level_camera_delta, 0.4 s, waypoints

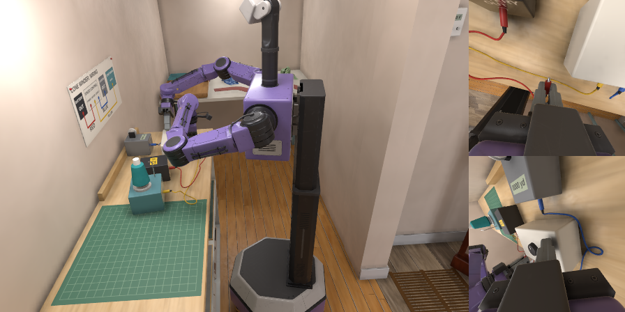R -384 668 1494, 2 71 -71, -2 71 71, 0. L -227 683 1304, 0 100 -1, -16 1 99, 11. Base. Camera 770, -3 50 87, 100 5 0

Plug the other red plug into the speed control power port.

R501507500500500499501 L496540535501502500490 B500500500
